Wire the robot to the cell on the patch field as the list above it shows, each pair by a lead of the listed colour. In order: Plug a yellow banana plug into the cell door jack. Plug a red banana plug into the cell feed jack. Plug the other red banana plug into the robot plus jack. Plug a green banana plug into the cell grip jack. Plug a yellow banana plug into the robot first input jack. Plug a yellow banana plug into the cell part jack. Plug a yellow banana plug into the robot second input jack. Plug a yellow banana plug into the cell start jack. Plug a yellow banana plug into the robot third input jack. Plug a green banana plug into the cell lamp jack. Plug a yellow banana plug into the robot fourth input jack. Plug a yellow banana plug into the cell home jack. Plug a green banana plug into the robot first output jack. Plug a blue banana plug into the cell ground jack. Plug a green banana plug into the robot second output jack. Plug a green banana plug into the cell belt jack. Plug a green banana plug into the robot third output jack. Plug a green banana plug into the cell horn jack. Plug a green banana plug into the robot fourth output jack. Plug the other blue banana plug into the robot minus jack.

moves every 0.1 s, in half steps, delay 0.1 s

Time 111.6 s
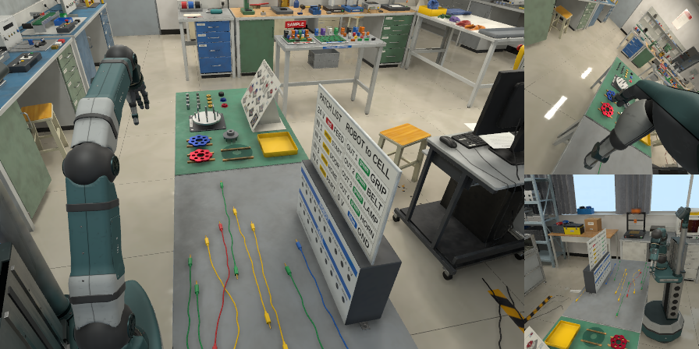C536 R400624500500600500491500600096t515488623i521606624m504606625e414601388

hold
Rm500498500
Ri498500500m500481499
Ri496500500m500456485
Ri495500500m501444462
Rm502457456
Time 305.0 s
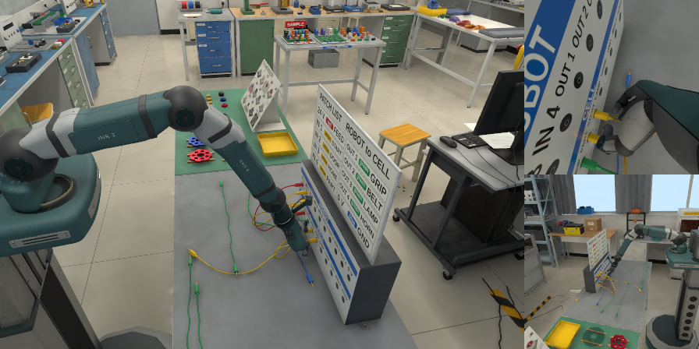C536 R534700440545560566513569429014t517526606i517568608m507544574e456577416

R432438510481456489500
R429442518477450489500
R428450522477450489500
R424458525478450487500
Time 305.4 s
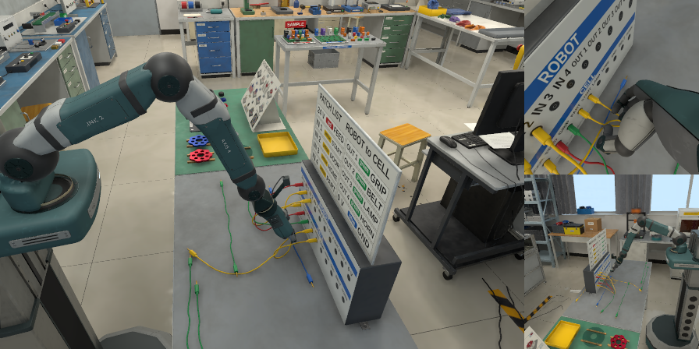C536 R519689443528567569542556429014t517526606i517568608m507544574e450561417

R417462528480450485500
R414466532480450485500
R414470532480450485500
R416472534480450483500
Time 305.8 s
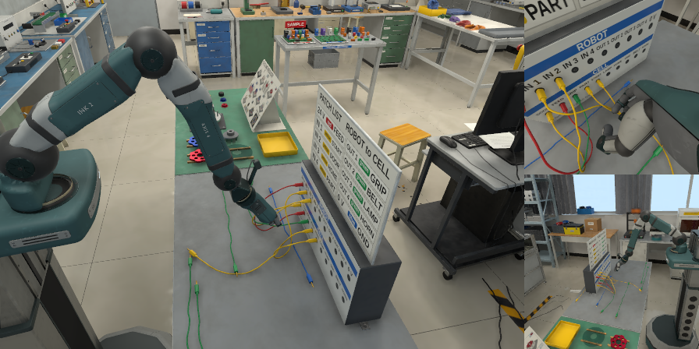C536 R501682448512575565570540441014t517526606i517568608m507544574e443551419

R416470534480452483500
R414470538480452483500
R414472538481452481500
R414474534481450481500
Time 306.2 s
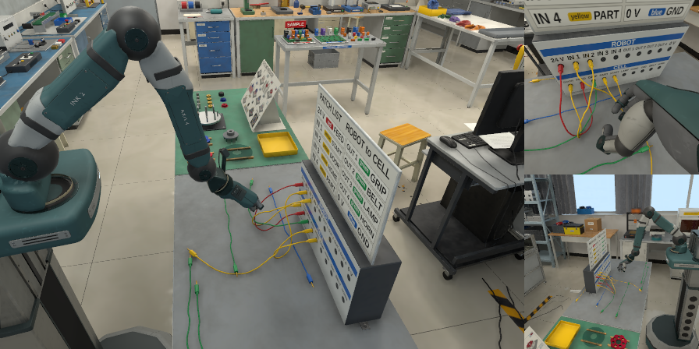C536 R484676453501583556591522465014t517526606i517568608m507544574e435543422

R416474532481452481500
R419474530481452481500
R421474531483454481500
R431480526486460484500
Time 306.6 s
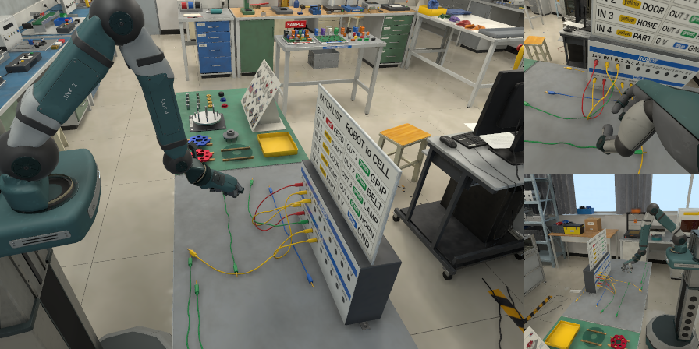C536 R468671458497590543600506496014t517526606i517568608m507544574e427537426

R446488520490470488500
R470494512495484493500
R489498506498494498500
R497500504
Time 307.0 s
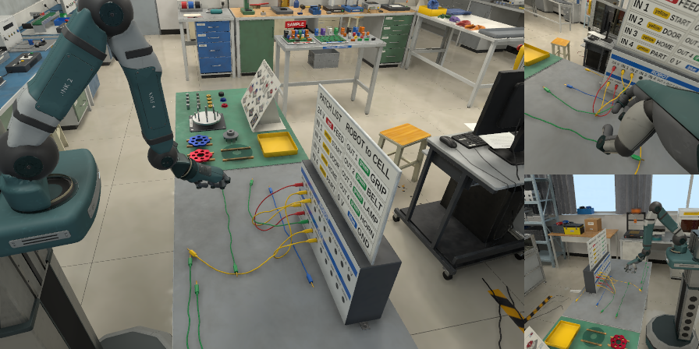C536 R461670460497592538600500510014t517526606i517568608m507544574e423535427

hold
hold
hold
B501500503
B503500510
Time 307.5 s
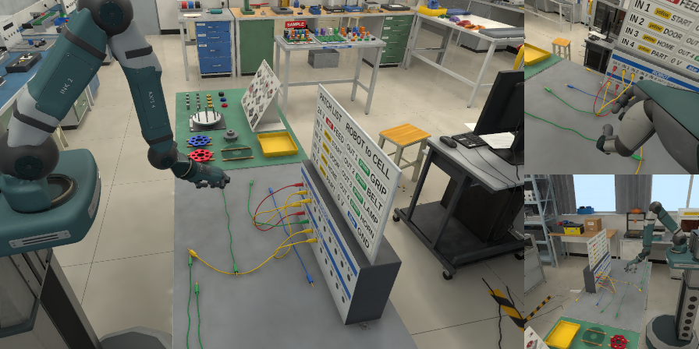C536 R461670461496592538600500510014t517526606i517568608m507544574e423535428

B507500520
B511500532
R500500502 B514501542
B517501552
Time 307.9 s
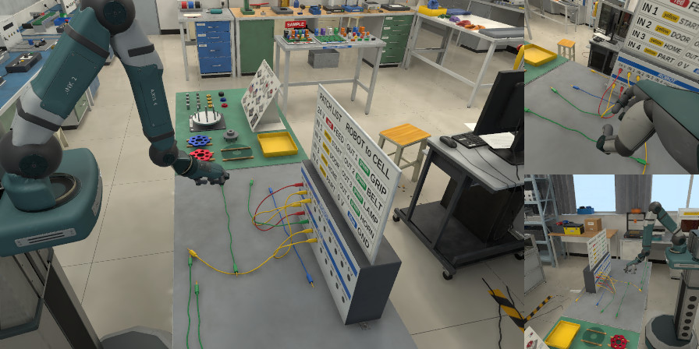C536 R459669468494592538599500516014t517526606i517568608m507544574e424535434

B520501560
B523501568
B525502574
R498500502 B527502580
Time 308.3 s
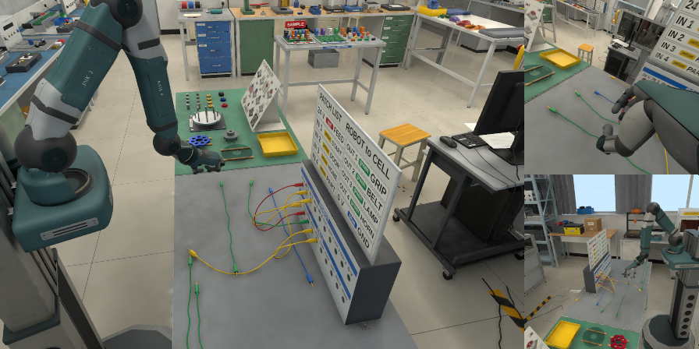C536 R452669487487592536594500533014t517526606i517568608m507544574e424535448

R498500502 B528502582
B529502583
R500500500500500500500 B529502585
B528502584
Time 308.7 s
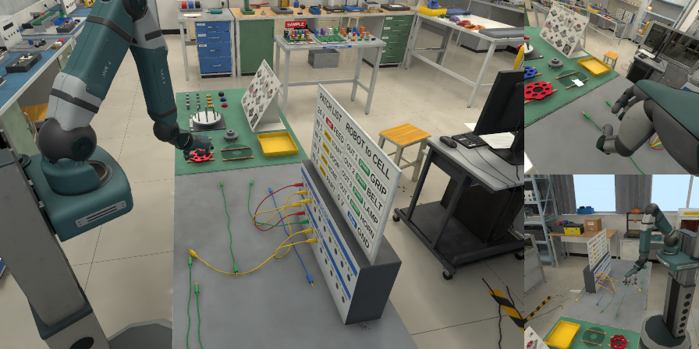C536 R438669510479592532584500554014t517526606i517568608m507544574e419535466

B527502582
B526502577
B524502571
B522502564
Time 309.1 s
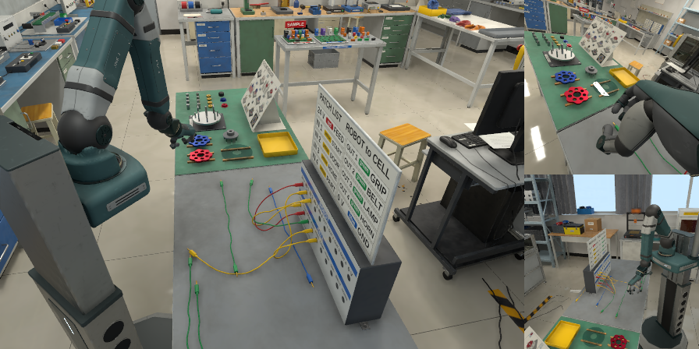C536 R419670529472592527569500572014t517526606i517568608m507544574e412535481

B519501557
B516501547
R502500498 B513501537
B509501527
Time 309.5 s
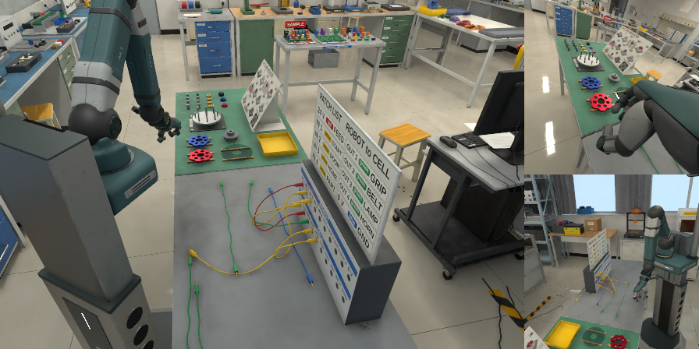C536 R405670539468592522557500582014t517526606i517568608m507544574e405535490

B505501516
hold
B501501502
R502500500 B501501502
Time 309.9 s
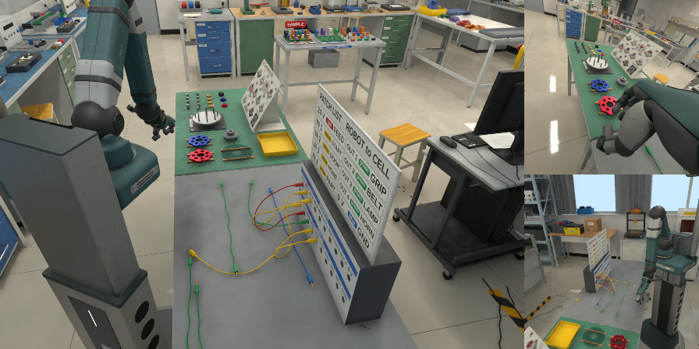C536 R401670541468592521554500584014t517526606i517568608m507544574e404535491

B501501504
B502501506
B503501508
B503501510
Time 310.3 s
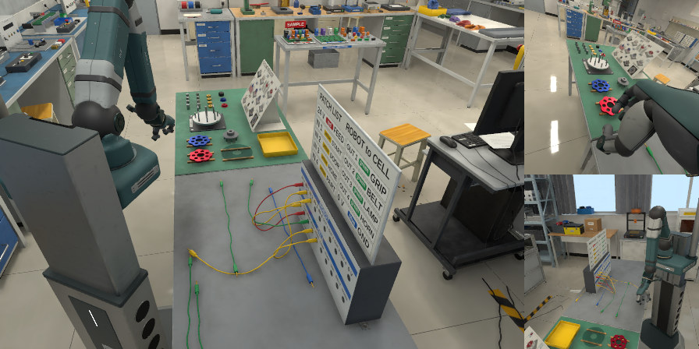C536 R400670542467592521553500585014t517526606i517568608m507544574e403535492

B503501510
B504501512
B505501513
B505501514
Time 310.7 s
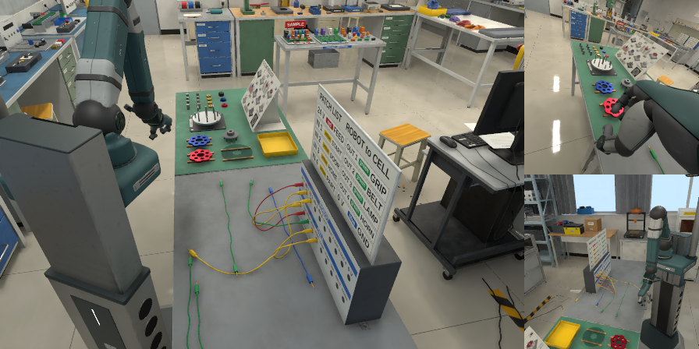C536 R396670543467592519550500586014t517526606i517568608m507544574e401535494

B505501514
B505501515
B505501516
B506501517
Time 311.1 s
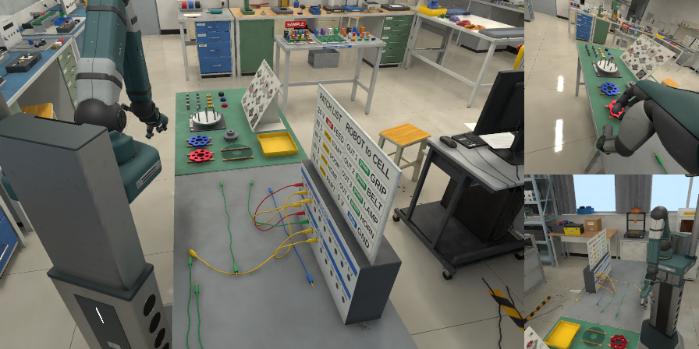C536 R392670545466592518547500588014t517526606i517568608m507544574e399535496

B506501518
B506501518
B506501518
B506501518
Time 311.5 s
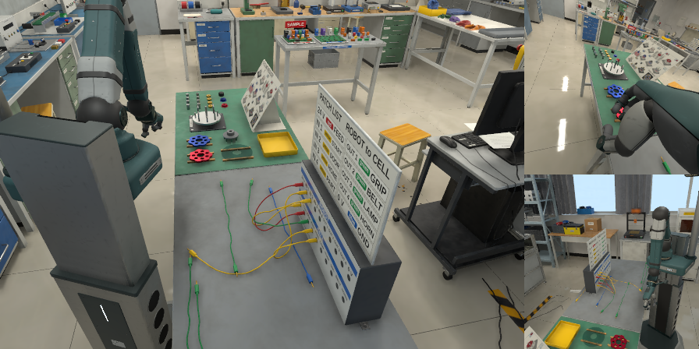C536 R386670547465592516542500591014t517526606i517568608m507544574e396535499

B506501518
B506501518
B506501518
B506501517
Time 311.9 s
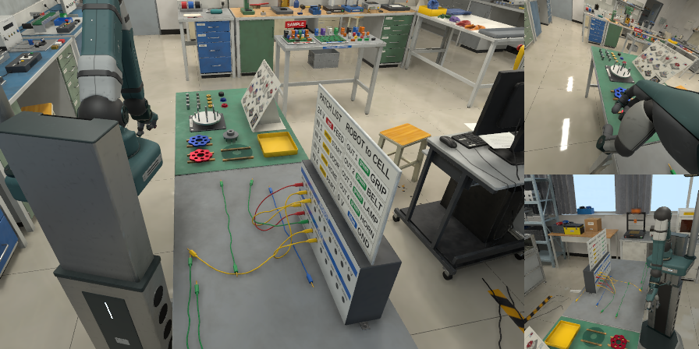C536 R380670549464592514537500593014t517526606i517568608m507544574e393535501

B506501517
B506501516
B505501515
B504501514
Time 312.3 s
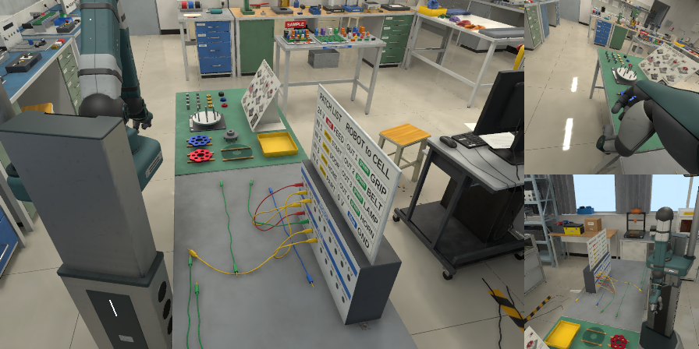C536 R375670551464592513533500595014t517526606i517568608m507544574e390535504

B504501514
B504501513
B504501511
B503501509
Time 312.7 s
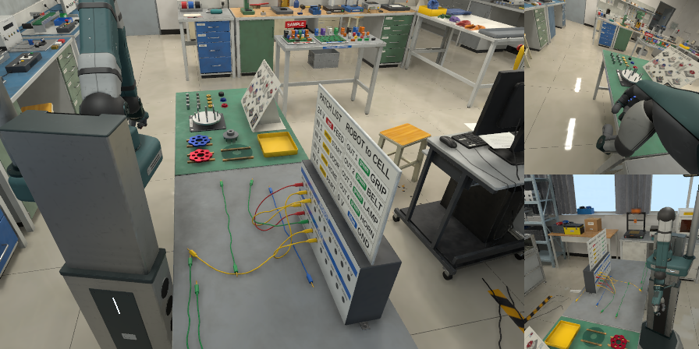C536 R371670552463592511529500596014t517526606i517568608m507544574e387535505

B502501508
B502501507
B501501506
B501501504
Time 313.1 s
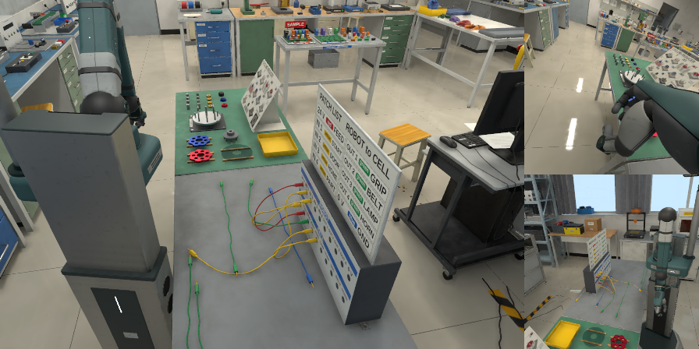C536 R369670552463592510527500596014t517526606i517568608m507544574e386535506

hold
hold
hold
B500500500
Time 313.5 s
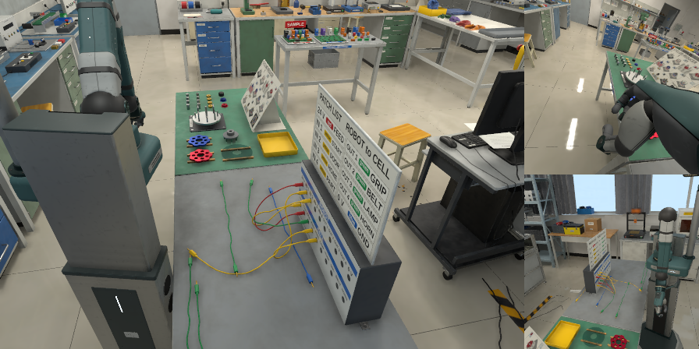C536 R368670552463592510527500596014t517526606i517568608m507544574e386535506

hold
hold
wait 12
R522506499500506500500
R549512499500514500500
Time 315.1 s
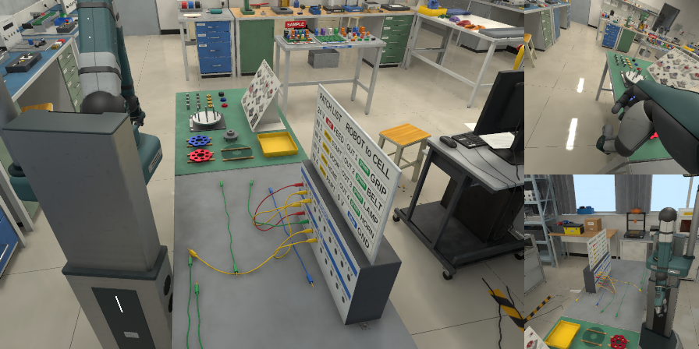C536 R370670552463592511528500596014t517526606i517568608m507544574e387536506

R579520497500522500500
R600526494500528500500
R613530490500532500500
R617530489500532500500
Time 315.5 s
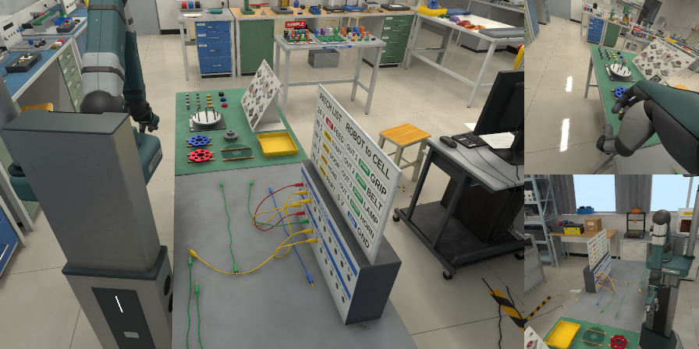C536 R387675552465592517545500589014t517526606i517568608m507544574e396540512

R619528485500532498500
R620528483500534498500
R621528477500534498500
R621530475500534498500
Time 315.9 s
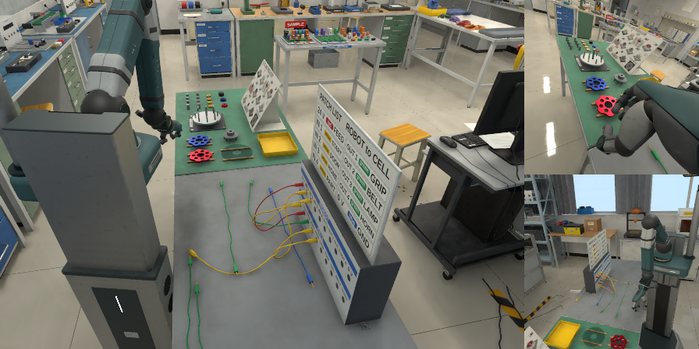C536 R410681549470592525564500577014t517526606i517568608m507544574e411545515

R619528473500534498500
R619526473500534498500
R617528477500532500500
R616532479498532500500
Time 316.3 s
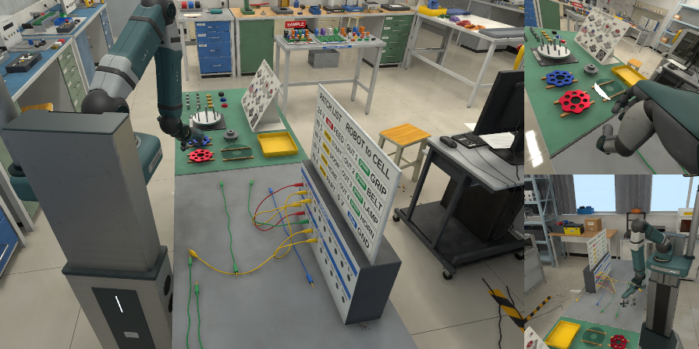C536 R433686544477592531580500560014t517526606i517568608m507544574e428551514

R616532481500530500500
R616530479500528498500
R618526481500528498500
R618526483500526498500
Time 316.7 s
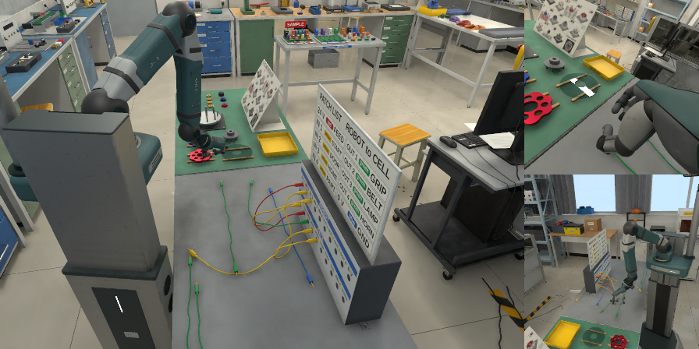C536 R456692541483592535590500543014t517526606i517568608m507544574e442557510

R615528485500524500500
R614530482500524500500
R616528481500522500500
R616528481500520498500
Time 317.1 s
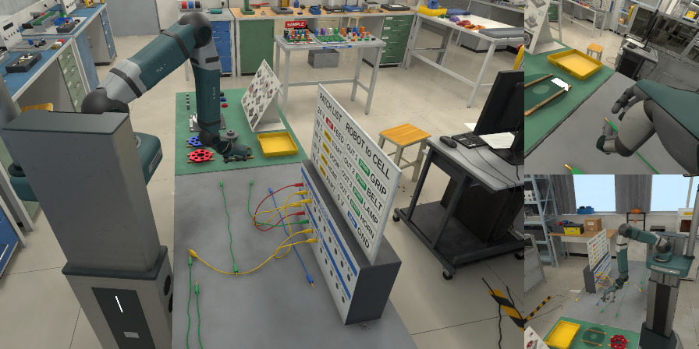C536 R479698539489592537596501527014t517526606i517568608m507544574e453563504

R618528481500520498500
R618530481500518498500
R618532481498518500500
R616532481498516500500
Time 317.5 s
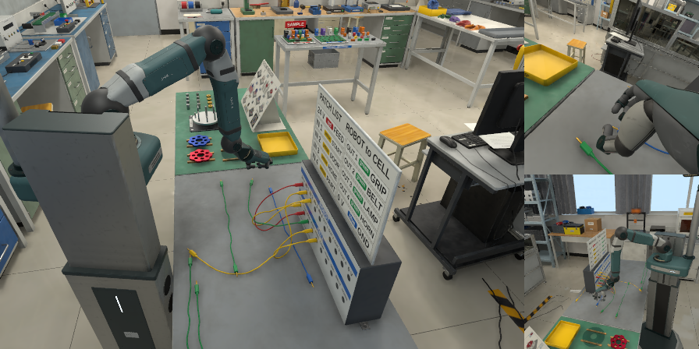C536 R502705536494592538599500514014t517526606i517568608m507544574e463571498

R612528480500516498500
R608524478500514498500
R604522477500514498500
R600522480500512498500
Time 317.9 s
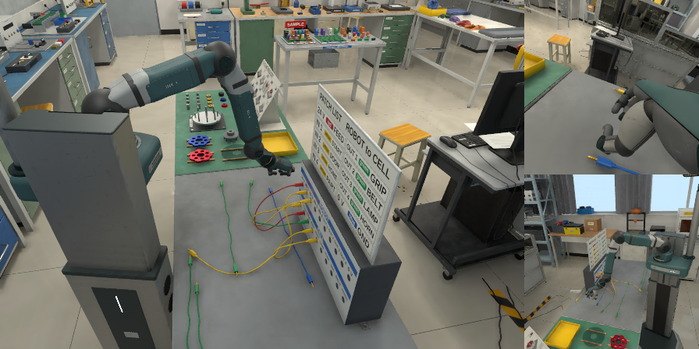C536 R524710532498592538600500504014t517526606i517568608m507544574e470581492

R599524484500510498500
R601524485500510500500
R599520484500510500500
R593516487500508498500
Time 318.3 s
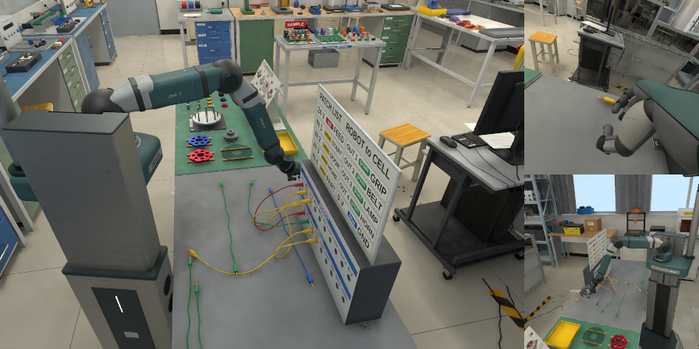C536 R544715530501592538600501497014t517526606i517568608m507544574e474593488

R574512489500506498500
R552510489500504498500
R527504492
hold
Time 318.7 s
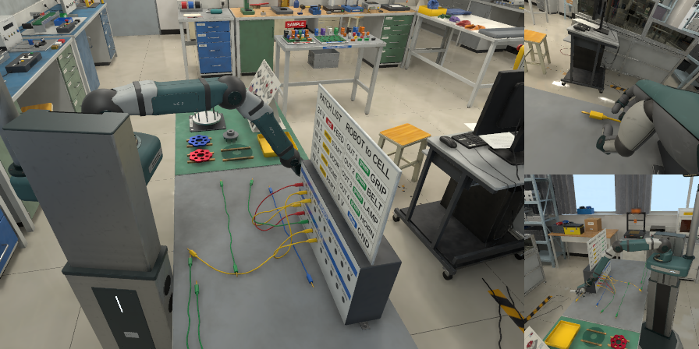C536 R556717528502592538600500493014t517526606i517568608m507544574e476601485

hold
R500500498500500500500
hold
R500500500
R499502504
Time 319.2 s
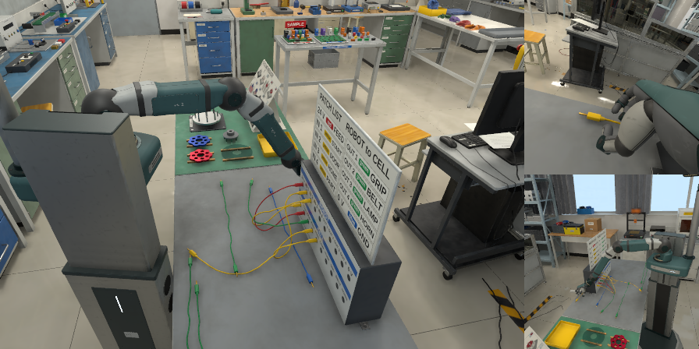C536 R556717528503592538600500493014t517526606i517568608m507544574e476601485

R510514516502500500500t500502499i500497499m500500499
R520526527504500501500t500501500i500499500m499500500
R520534529t500503499i500497499
R513534522t500500501i500500501m500500501
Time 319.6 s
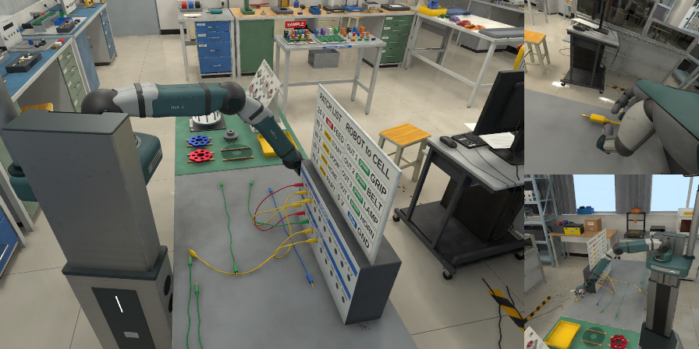C536 R559721532502592539600500493013t517527606i517566607m506544573e475610486

R508532515502500498500t500502500i500498500m501500500
R504528513t501503499i501496499m500500497
R503518507t501500500i500499500m500500501
Ri500501500m500500501
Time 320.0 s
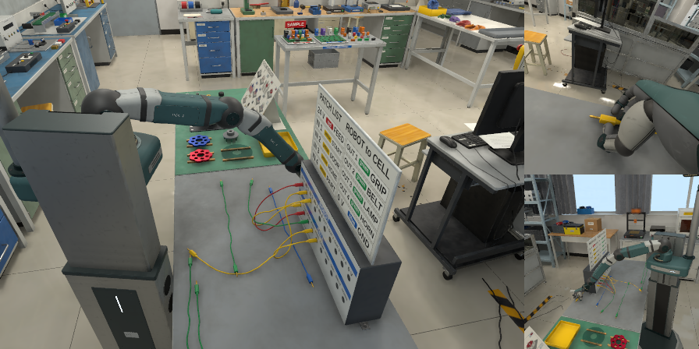C536 R560727535502591540600500494009t517530605i518563607m506543572e473619486

Ri499503501m500500502
Rt499498501
Rt499504501i500496501
hold
R498502502
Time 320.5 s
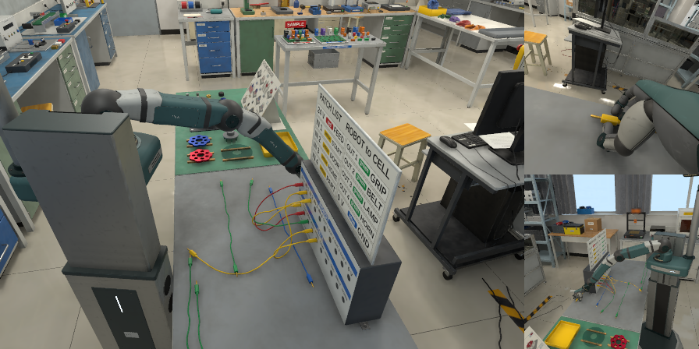C536 R560727535503591541600500493007t518531606i518563608m506543574e473619486

Ri500499500
R500504502t500502498i501496498m500500499
R500504500510510497500t501506497i502492496m500500497
R498504500525520496500t501508496i502490495
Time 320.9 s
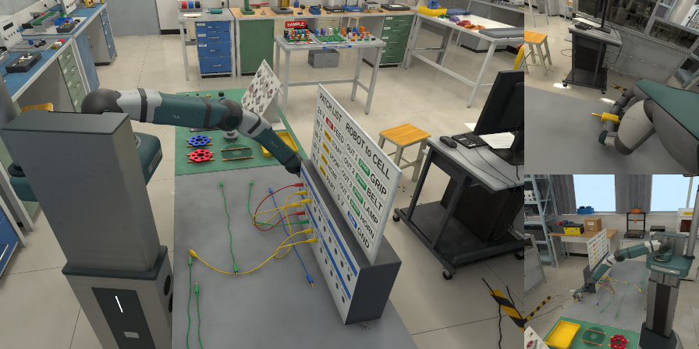C536 R560727535504590543600500491002t518534605i519559607m506543573e473619486

R498502500535528493500t500504498i500495498m500500497
R498504500539530494500t500504499m500500497
R498504500535524493500t500503499i501496499m500500497
R498504500527518494500t500502499i501497499m500500497
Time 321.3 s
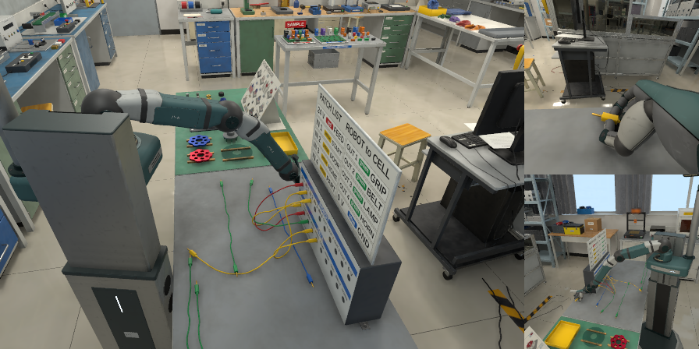C536 R561727536518577561596500473002t518535606i518558607m506543569e473620486

R498504500517510496500t500502499m500500497
Rt500501500i500498500m500500497
R500502500m500501499
Ri500499500m500500501
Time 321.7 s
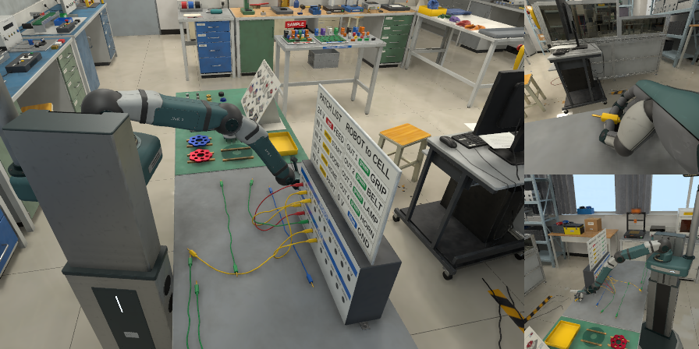C536 R561727536522572566595500469002t518534606i519558607m506544566e472622485

Ri500498500m500500503
Rt500505498i501495498
Rt500509496i501492496m500501500
Rt501511495i502490495m500501498
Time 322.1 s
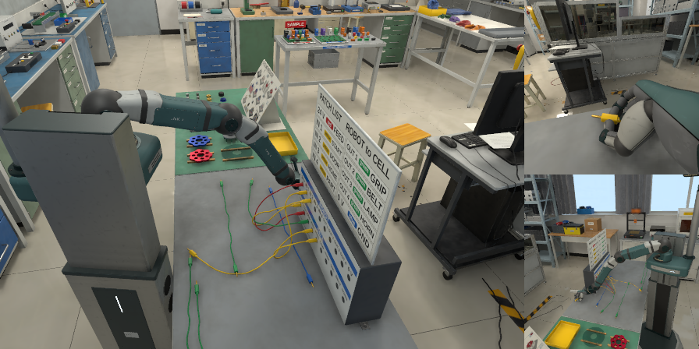C536 R561727536522572566595500469002t518534606i519558607m506544568e472622485

Rm500500497
Rm500500497
Rm500500497
hold
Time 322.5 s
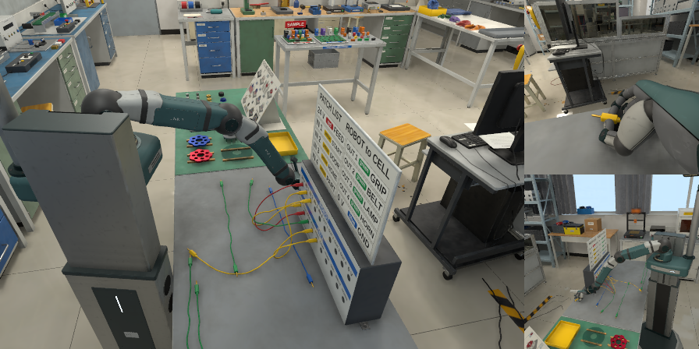C536 R561727536522572566595500469001t519535606i520558608m506545564e472622485

hold
R500500500
R500496500
R500482498504504501500
R500464498510508501500t500507496i500492496m500501499
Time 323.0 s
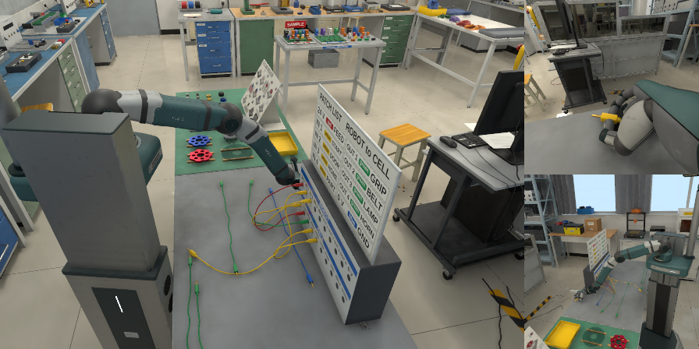C536 R561725536522571566595501468001t519535606i520558608m506544563e473620486

R500450498516510502500t499505498i499495498
R498444500518512503500
R498452500514510504500
R498464502510506503500
